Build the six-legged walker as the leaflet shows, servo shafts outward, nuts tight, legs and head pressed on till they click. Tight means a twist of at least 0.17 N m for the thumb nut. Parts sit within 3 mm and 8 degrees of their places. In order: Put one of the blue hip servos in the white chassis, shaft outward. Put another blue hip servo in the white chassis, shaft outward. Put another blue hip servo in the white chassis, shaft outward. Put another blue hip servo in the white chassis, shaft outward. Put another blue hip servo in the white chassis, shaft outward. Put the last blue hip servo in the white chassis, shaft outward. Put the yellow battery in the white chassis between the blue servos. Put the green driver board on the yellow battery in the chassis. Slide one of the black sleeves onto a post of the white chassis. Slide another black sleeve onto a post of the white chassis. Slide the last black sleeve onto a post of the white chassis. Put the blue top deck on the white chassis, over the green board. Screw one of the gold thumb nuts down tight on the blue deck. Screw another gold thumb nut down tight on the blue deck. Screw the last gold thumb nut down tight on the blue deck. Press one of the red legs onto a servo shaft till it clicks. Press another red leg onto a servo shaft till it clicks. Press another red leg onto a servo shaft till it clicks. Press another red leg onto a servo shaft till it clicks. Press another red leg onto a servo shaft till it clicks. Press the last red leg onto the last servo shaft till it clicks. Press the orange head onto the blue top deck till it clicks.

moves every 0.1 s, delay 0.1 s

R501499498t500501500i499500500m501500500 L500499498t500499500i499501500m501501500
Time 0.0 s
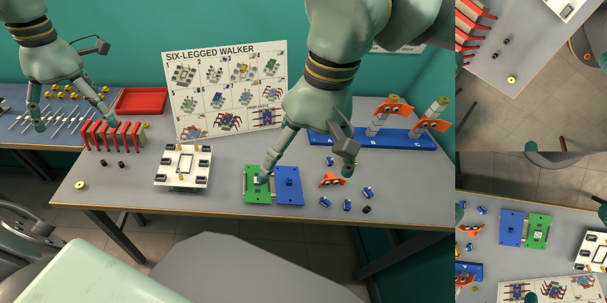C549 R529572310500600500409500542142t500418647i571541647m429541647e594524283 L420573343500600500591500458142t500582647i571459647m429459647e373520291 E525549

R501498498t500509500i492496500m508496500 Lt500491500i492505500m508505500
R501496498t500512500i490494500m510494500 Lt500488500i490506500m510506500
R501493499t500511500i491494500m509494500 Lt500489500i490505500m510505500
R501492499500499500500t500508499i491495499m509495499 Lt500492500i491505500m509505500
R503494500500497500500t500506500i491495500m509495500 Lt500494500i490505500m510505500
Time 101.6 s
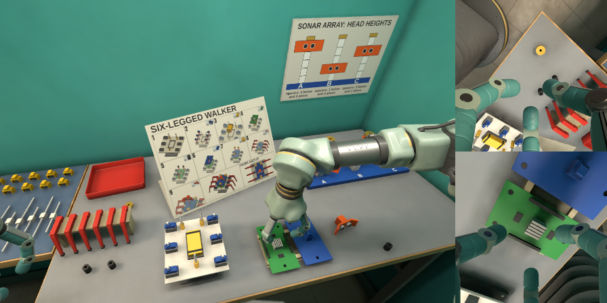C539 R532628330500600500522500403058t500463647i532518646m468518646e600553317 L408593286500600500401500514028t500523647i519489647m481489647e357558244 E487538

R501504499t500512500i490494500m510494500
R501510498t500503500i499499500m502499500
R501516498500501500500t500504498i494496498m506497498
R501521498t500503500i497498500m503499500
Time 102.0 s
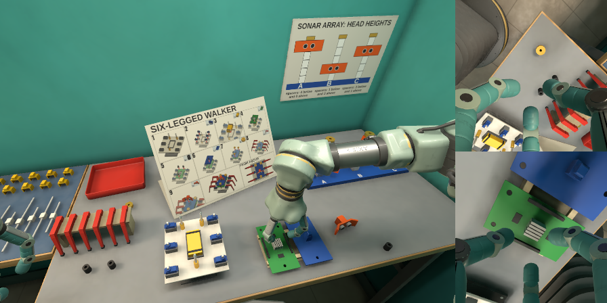C539 R532630329500600500522500402043t500470647i526515647m474515646e599555317 L408593286500600500401500514028t500523647i519489647m481489647e357558244 E487538

R501523498t500504499i496498499m503498499
R501521498t500505499i494497498m505497498
R501517499t500501501i499500501m501499501
R501513499t500501500i498499500m501499500
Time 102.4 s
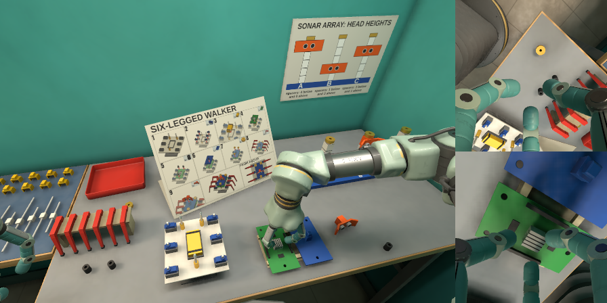C539 R532638329500600499522499402032t500475645i520512645m479512645e599559317 L408593286500600500401500514028t500523647i519489647m481489647e357558244 E487538

R501510499t500503499i495497499m505497499
Rt500501500i499499500m501500500
R500502499t500499501i502501501m499501501
Ri504502502m497502502
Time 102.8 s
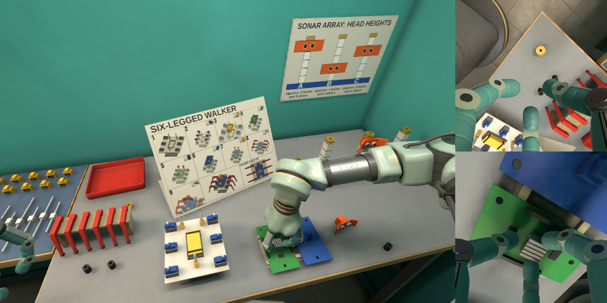C539 R533641329500600500521500402029t500477645i519511645m480511645e599561317 L408593286500600500401500514028t500523647i519489647m481489647e357558244 E487538

Ri503502501
R501499499i501501500
hold
Rt500504500i496498500m504498500
Rt500505500m505497500
Rt500505500i496498500
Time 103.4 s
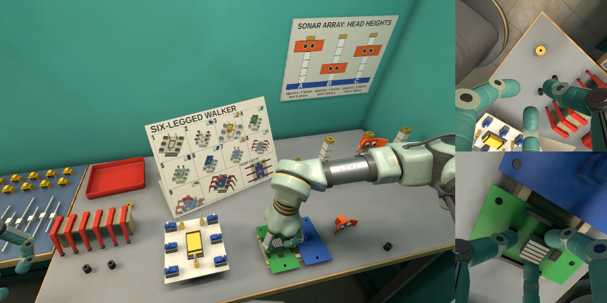C539 R533641329500600500521500402031t500477647i520512647m479512647e599561317 L408593286500600500401500514028t500523647i519489647m481489647e357558244 E487538

Rt500505500i495497500m505497500
Rt500505500i499500499m501500499
Rt500505500i500500499
Rt500505500i500501499
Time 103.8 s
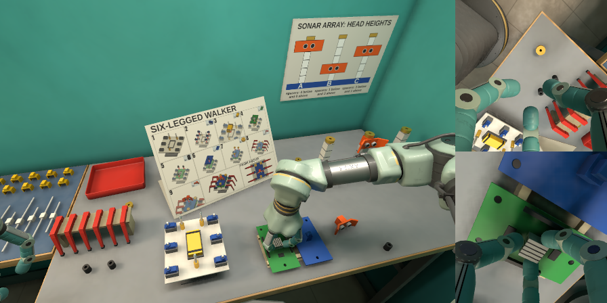C539 R533641329500600500521500402024t500483647i519510647m481510647e599561317 L408593286500600500401500514028t500523647i519489647m481489647e357558244 E487538

Rt500501500i496498499m504498499
Rt500504497i490495496m509494496
Rt500507495i485492493m514491493
R500498499t500509495i485492493m516492493
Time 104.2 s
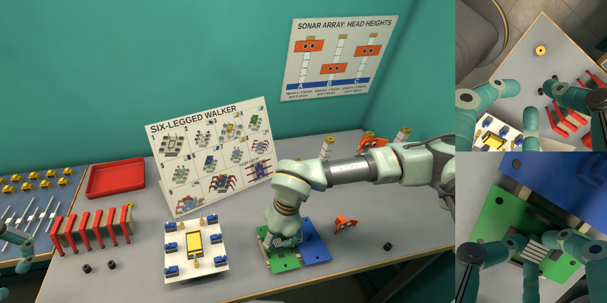C539 R533641329500600500521500402021t500486646i518510646m482509646e599561317 L408593286500600500401500514028t500523647i519489647m481489647e357558244 E487538

R499493499
R497486499m515494493
R489475500i486494493
R482467501
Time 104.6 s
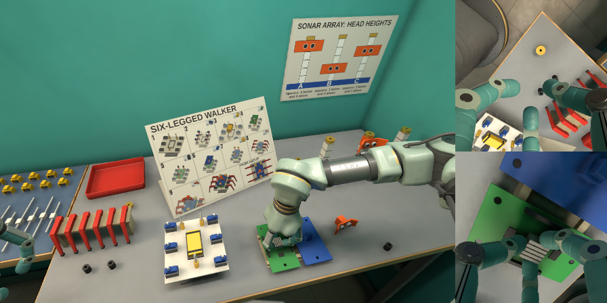C539 R532639329500600500521500402019t500486645i518509646m483509646e598559318 L408593286500600500401500514028t500523647i519489647m481489647e357558244 E487538

R478466501
R477469500
R471471499
R462469498
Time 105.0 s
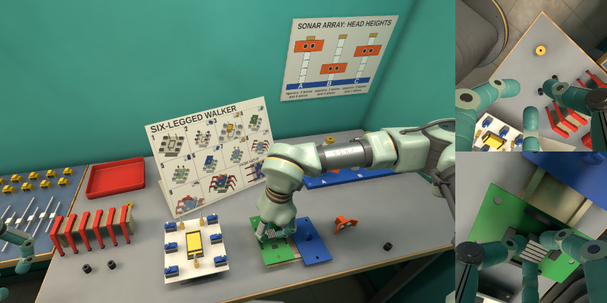C539 R525629329500600500521500402019t500486645i518509646m483509646e592554321 L408593286500600500401500514028t500523647i519489647m481489647e357558244 E487538

R450466497
R441466494
R435467492
R432470490
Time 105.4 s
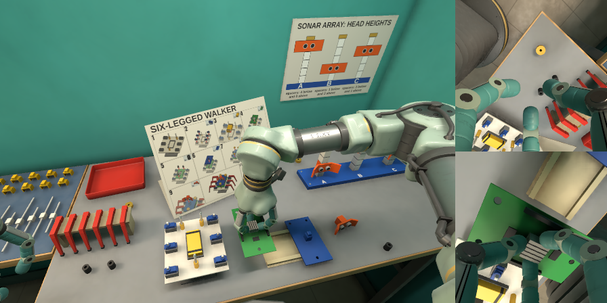C539 R509619329500600500521500402019t500486645i518509646m483509646e575549328 L408593286500600500401500514028t500523647i519489647m481489647e357558244 E487538

R431474489
R432479490i485495493m515495493
R442493491
R455506493
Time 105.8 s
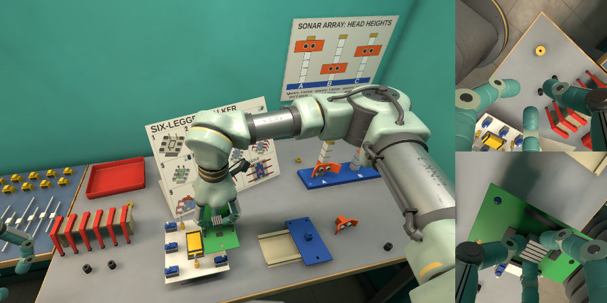C539 R486611326501600500521499402019t500486645i518509646m483509646e553545331 L409593286500600500401500514028t500523647i519489647m481489647e358558244 E487538

R474515495
R488516497
R498510499
R501505499501500501500
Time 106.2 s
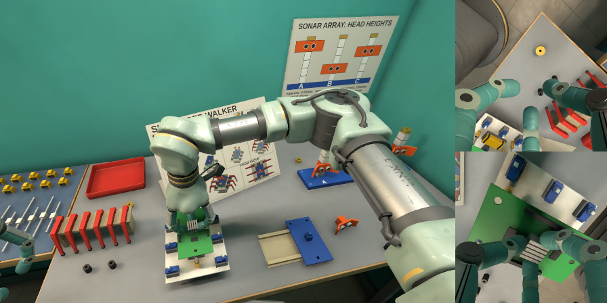C539 R477615325501600500521499402019t500486645i518509646m483509646e547549331 L409593286500600500401500514028t500523647i519489647m481489647e358558244 E487538

hold
hold
hold
hold
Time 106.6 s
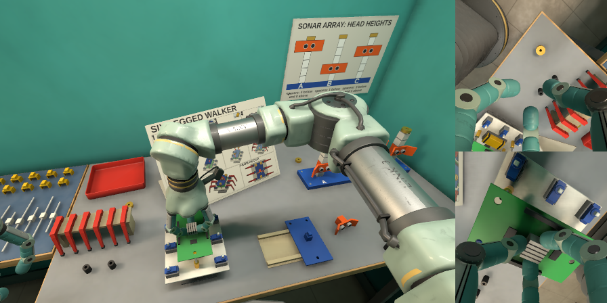C539 R477616325500600500521500402019t500486645i518509646m483509646e546549331 L409593286500600500401500514028t500523647i519489647m481489647e358558244 E487538

R501500500499500501500m516495492
R502502500498501501500
R502504500497501501500
R502505499496501501500
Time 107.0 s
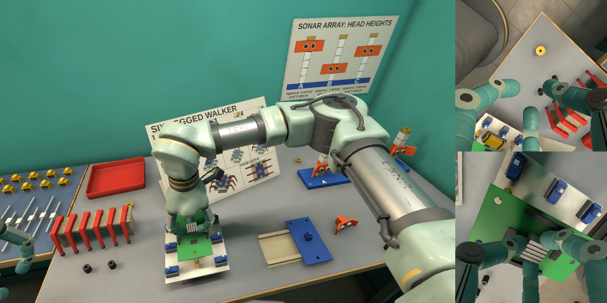C539 R477617325499600499521499402019t500487645i518509646m483509646e547550332 L409593286500600500401500514028t500523647i519489647m481489647e358558244 E487538

R501506499
R501507499
R501507499
R501506499
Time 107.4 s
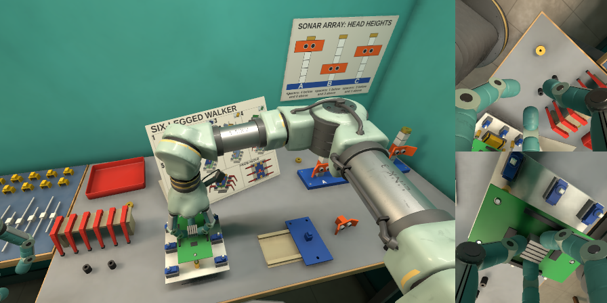C539 R477619325499600496520496402019t500487645i518509646m483509646e548552332 L409593286500600500401500514028t500523647i519489647m481489647e358558244 E487538

R501506499
R501506499t500507497i484496493m516495493
R501506499
R501506499
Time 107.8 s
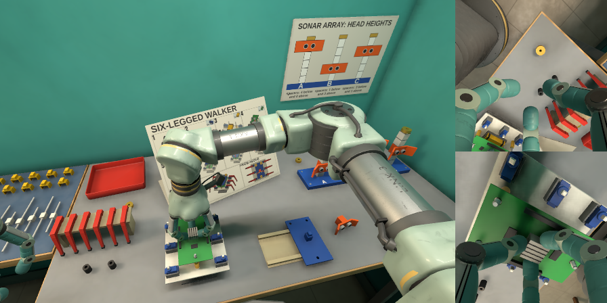C539 R477622325499600496521496402019t500487645i517510646m483509646e548554332 L409593286500600500401500514028t500523647i519489647m481489647e358558244 E487538

R502506499
R502507499
R502507499
R501507499
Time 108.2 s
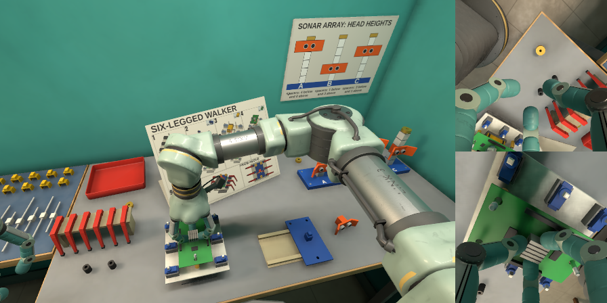C539 R477624325499600496521496402019t500487645i517510646m483509647e548556332 L409593286500600500401500514028t500523647i519489647m481489647e358558244 E487538

R501506499
R501505499
hold
hold
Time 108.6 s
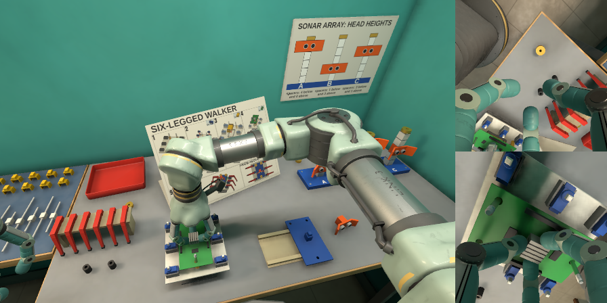C539 R477627325499600496520496402019t500487645i517510646m483509647e547557331 L409593286500600500401500514028t500523647i519489647m481489647e358558244 E487538

hold
Rt500506498i485495494m515495493 Lt500499500i499500500m500501500
R501498499t500503499i493498497m508498497 L501495500
R501497499t500500499i500501500m500500501 L501493503500501500500t500499500
Rt500498500i501501500m499501500 L501501511500503500500t500499500
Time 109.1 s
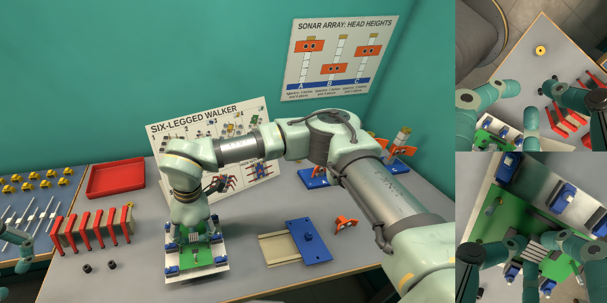C539 R477626325499600496520496402021t500486646i518510646m482510647e547557332 L409592286500600500401500514027t500522647i518489647m481490647e358557245 E487538

R501496499t500497500i502501500m498501500 L501515520500506500500
R503492499t500496500i503502500m497502499 L500535529500508500500
R506486499500502500500t500492500i504503499m496503499 L500550535500510500500
R520477498500509500500t500493501i503502500 L500559539500511500500
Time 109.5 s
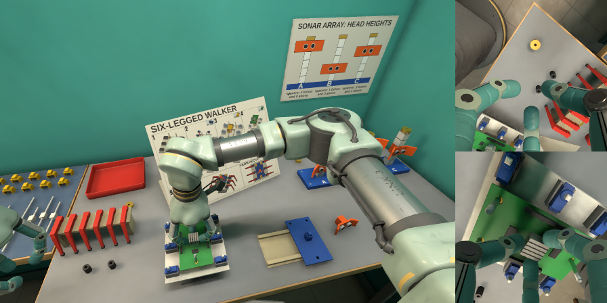C539 R477625324499600496520496402029t500481646i521512646m479512647e548556332 L408601294501600500402501522026t500521647i518489647m481490647e359562248 E487538

R537470497500517499500t500494501i500501500m499501500 L500562540501511501500
R555467495501525499500 L500562539501511501500
R566468494501530499500 L501559536501511501500
R572470493501533499500t500499500 L501550529501509500500
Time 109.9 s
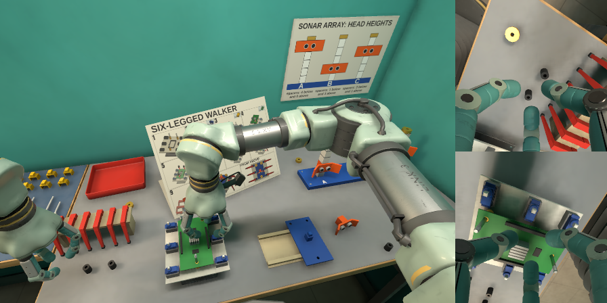C539 R492615323499600497497497400034t500476647i522513646m478513647e563551331 L408622307500600499406500534026t500521647i518489647m481490647e364572254 E487538

R573471493500534498500e570486483 L500538520501506500500
R574472493500535498500e570486477 L500522511
R573472493500535498500e572485471 L500510504
R574472492501535499500e570488465
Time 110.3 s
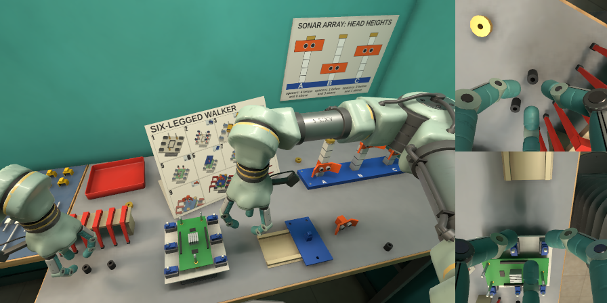C539 R516605321499600498458498409034t500475647i521513646m478513647e587546323 L408631313500600499408500539026t500521647i518489647m481490647e366577256 E487538

R573472492501534499500
R572472493501533499500
R569474493500532499500
R557479494500527499500
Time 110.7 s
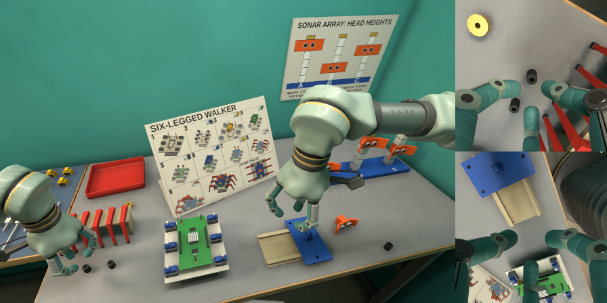C539 R539597319499600500427499431034t500475647i521513646m478513647e609543309 L408631313500600500408500539026t500521647i518489647m481490647e365577257 E487538

R543483495500520499500
R525490497500512499500
hold
hold
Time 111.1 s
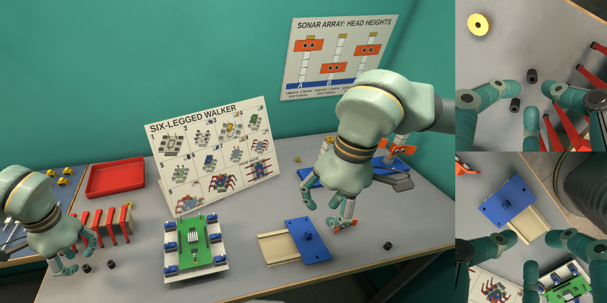C539 R550593319499600500416499446034t500475647i521513646m478513647e618542300 L407631313500600500408500539026t500521647i518489647m481490647e365577257 E487538

hold
hold
hold
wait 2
R499499498 L501499499
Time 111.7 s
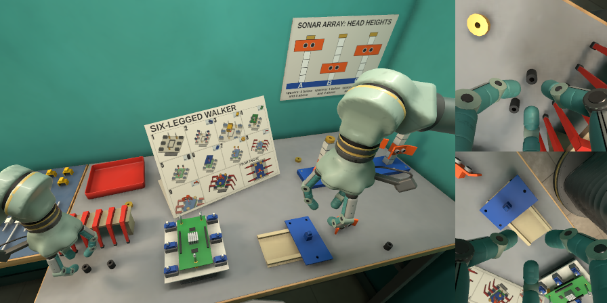C539 R550593319500600500416500446034t500475647i521513646m478513647e618542300 L408631313500600500408500539026t500521647i518489647m481490647e365577257 E487538

hold
hold
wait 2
L500506499
L500515499
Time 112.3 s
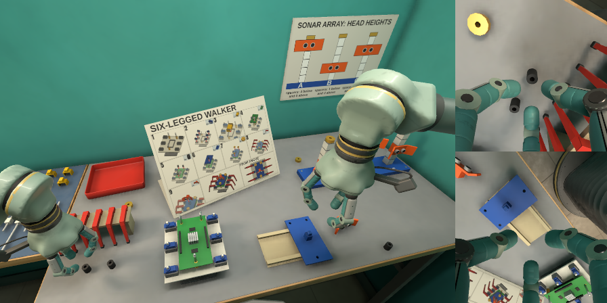C539 R550593318500600500416500446034t500475647i521513646m478513647e618542300 L408631313500600500408500539026t500521647i518489647m481490647e366577257 E487538

L500526500
L500530500
L500527499
L500520499
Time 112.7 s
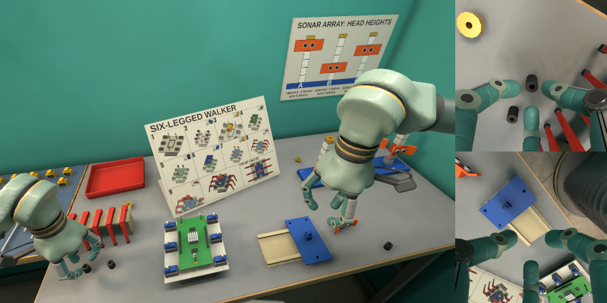C539 R550593318500600500416500446034t500475647i521513646m478513647e618542300 L408640313500600500408500539026t500521647i518489647m481490647e367582256 E487538

hold
L501504499
hold
hold
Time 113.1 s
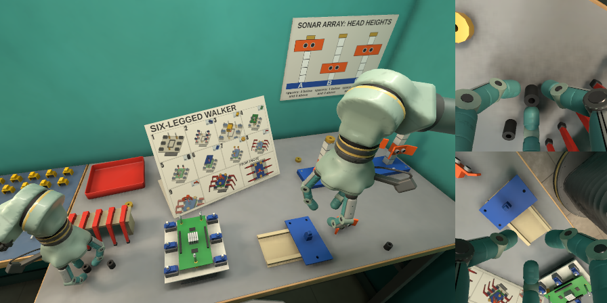C539 R550593318500600500416500446034t500475647i521513646m478513647e618542300 L408644313500600500408500539026t500521647i518489647m481490647e367583256 E487538

L500499499
hold
Lt500495500i496503500m504502500
hold
Lt500495500i496503500m505502500
Lt500495500i495503500m505502500
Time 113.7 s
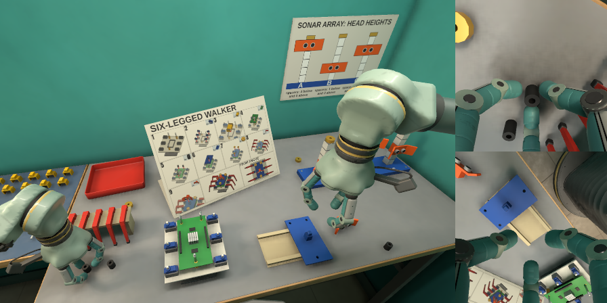C539 R550593318500600500416500446034t500475647i521513646m478513647e618542300 L408644313500600500408500539019t500517647i515491647m484491647e367584256 E487538

Lt500495500i495502500m505502500
Lt500495500i495503500m505503500
Lt500497498i496502498m504503498
Lt500492495i489506493m510506493
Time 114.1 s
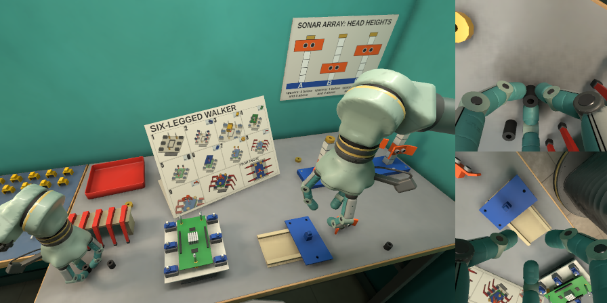C539 R550593318500600500416500446034t500475647i521513646m478513647e618542300 L408644313500600500408500539012t500513648i512493648m487492648e367583256 E487538

Lt500487492i483510488m516510488
Lt500486492i482510488m517510488
L500495499t500487493i483510489m516509490
L501489499
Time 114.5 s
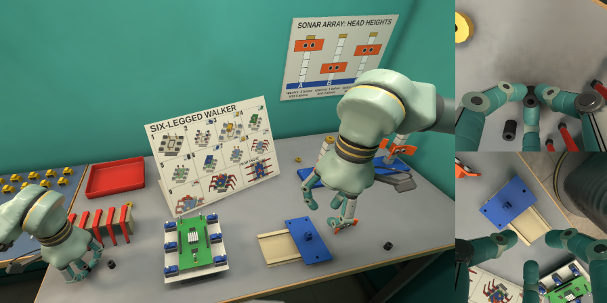C539 R550593318500600500416500446034t500475647i521513646m478513647e618542300 L408644313500600500408500539010t500512646i511493646m489494645e367583256 E487538

L506478502500503500500m516508491
L516467506500507500500
L532461512500512500500
L547461517500517500500
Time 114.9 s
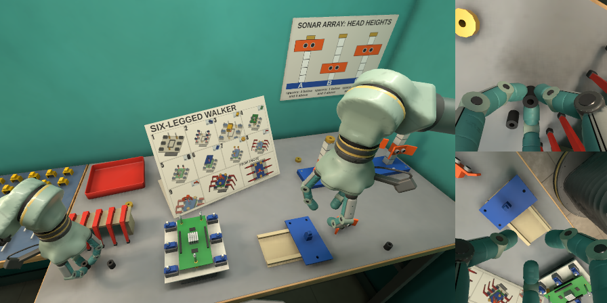C539 R550593318500600500416500446034t500475647i521513646m478513647e618542301 L411637314500600500410500543010t500512646i511493646m488494646e368579260 E487538

L559465521500522500500
R500499499 L565469523500525500500
L567472524500526500500
L567473524500526500500
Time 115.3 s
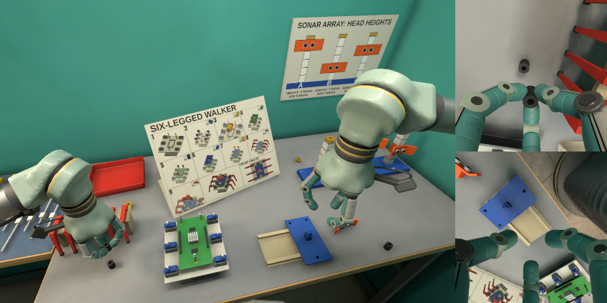C539 R550593318500600500416500446034t500475647i521513646m478513647e617542300 L429626321500600500423500563010t500512646i511493646m489494646e379573277 E487538

L567474525500526500500
L568474525501526500500e555482547
L564477523501524500500
L559481521501522499500i483511489m517508491
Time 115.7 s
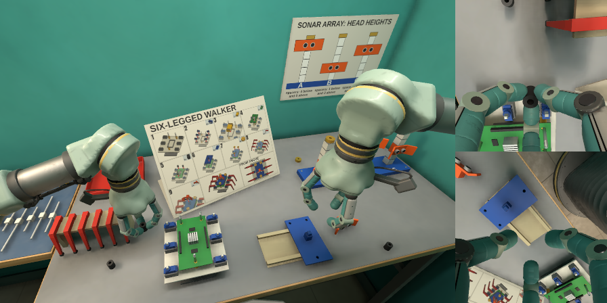C539 R550593318500600500416500446034t500475647i521513646m478513647e617542300 L451618330500600500445500583010t500512646i511493646m489494646e396567293 E487538

L545488516500517499500
L530497510500512499500
L515502504
L505503501501503500500
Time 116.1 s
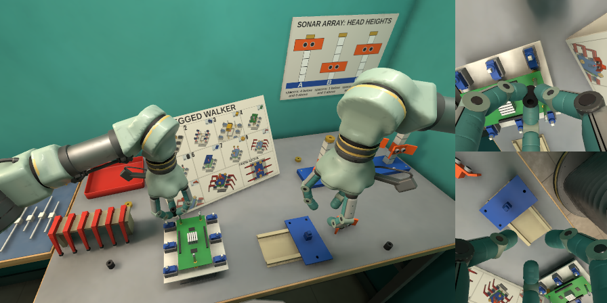C539 R550592318500600500416500446034t500475647i521513646m478513647e617542300 L466614335500600500461500592010t500512646i512494646m489493646e406564299 E487538

hold
hold
hold
hold
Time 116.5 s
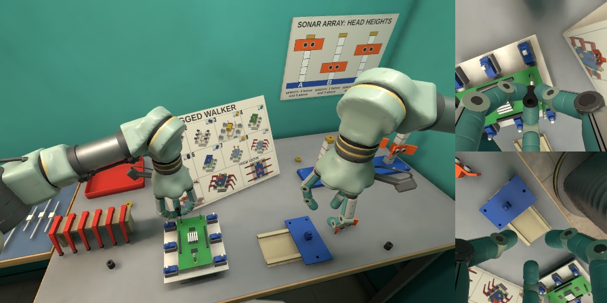C539 R550592318500600500416500446034t500475647i521513646m478513647e617542300 L467615336500600500463500593010t500512646i512494646m489493646e407564299 E487538

L500501499
L499503500499499500500
L499505500
L499506500
L499506500
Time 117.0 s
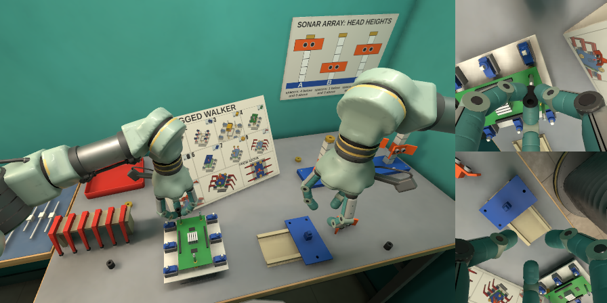C539 R550592318500600500416500446034t500475647i521513646m478513647e617542300 L467616336500600499462500593010t500512646i512494646m489493646e408565299 E487538

L499507499
L499507499
L499507498
L499506499
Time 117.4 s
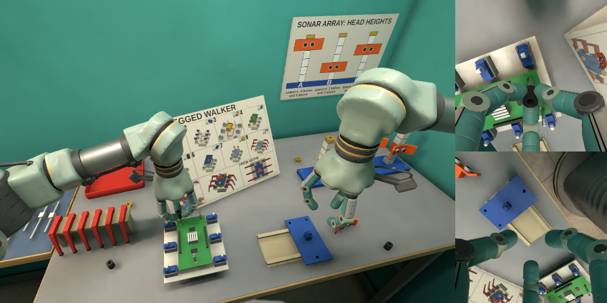C539 R550592318500600500416500446034t500475647i521513646m478513647e617542300 L467619336500600499462501593010t500512646i512494646m489493646e408567299 E487538

L499506499
L500506499
L500506499
L500506499
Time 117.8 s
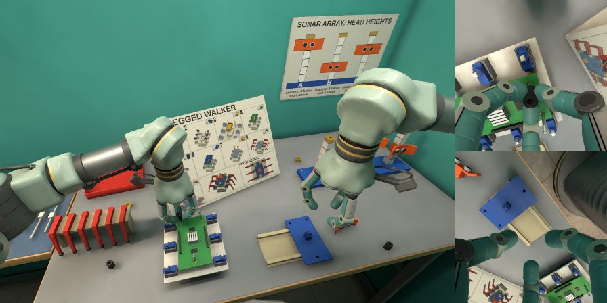C539 R550592318500600500416500446034t500475647i521513646m478513647e617542300 L467621336500600499462501593010t500512646i512494646m489493646e408568299 E487538

L499506499
L499506498
L499506498
L499504499
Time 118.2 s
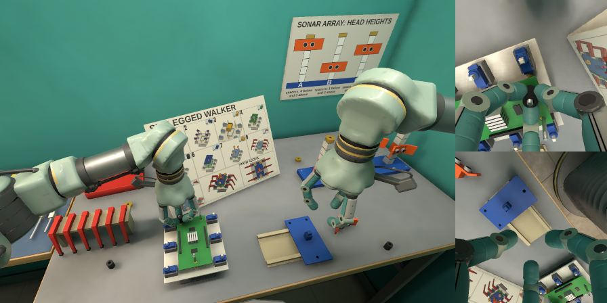C539 R550592318500600500416500446034t500475647i521513646m478513647e617542300 L467624336500600499462501592010t500512646i512494646m489493646e408570298 E487538

L499502499
hold
hold
hold
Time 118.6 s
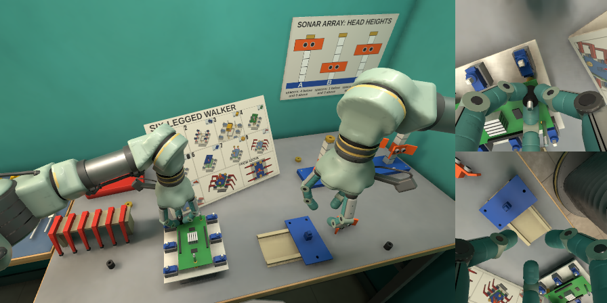C539 R550592318500600500416500446034t500475647i521513646m478513647e617542300 L467625336500600499462500593010t500512646i512494646m489493646e408570298 E487538

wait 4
Lt500492497i489507494m510505495
L499498499t500499499i498501499m502501499
L499497499t500501500i501499500m499499500
L499496499t500502500i502499500m498499500
L499492498t500503500i503498500m497498500
